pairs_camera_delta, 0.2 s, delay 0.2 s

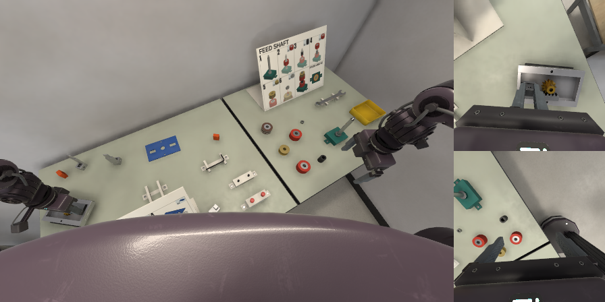R 418 42 584, 0 48 87, 1 87 -48, 110. L -559 219 640, -2 58 82, -99 -11 6, 16. Base. Camera 725, 0 -48 -88

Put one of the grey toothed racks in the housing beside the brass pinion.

R: position x=+0 y=+0 z=+0 rotation rx=+0.0 ry=-0.1 rz=+0.0 | L: position x=+2 y=+3 z=+5 rotation rx=+0.2 ry=+0.0 rz=+0.2 grip=-16 | base forward=+0 left=+0 turn_left=+0.0
